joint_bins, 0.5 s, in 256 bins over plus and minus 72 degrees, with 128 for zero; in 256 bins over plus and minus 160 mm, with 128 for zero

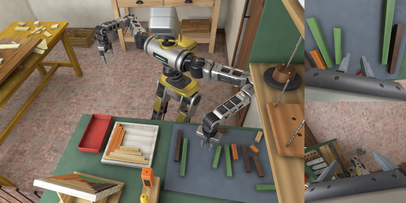R joints 90 120 -76 131 -81 101 -108, 199 -453 175, 0 0 -100, -87 -50 0, 110. L joints 75 106 -87 119 -92 78 29, 271 465 71, 1 0 -100, 26 -97 0, 32. Torso joints 429. Base. Camera 828 750 1049, -44 -53 -72, -71 70 -8

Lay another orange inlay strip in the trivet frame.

128 128 129 128 128 129 128 255 124 153 121 115 136 118 120 74 126 128 128 128
